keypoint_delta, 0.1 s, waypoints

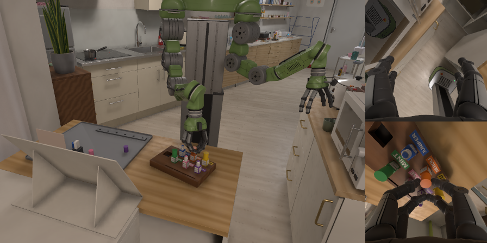R 78 573 915, 7 99 -15, 93 -1 37, 17, tips 18 -17 146, 18 16 146, -18 5 144, -18 -6 144. L 638 419 1071, 14 98 -15, -91 6 -41, 126, tips 18 74 147, 18 -74 147, -18 -74 147, -18 74 147. Base. Camera 672, 2 43 90, 100 -4 0

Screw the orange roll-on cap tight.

R503499500480501526452502478t500512495i500483493m500488494r500513493 L499500500500499501501499499 B500499500
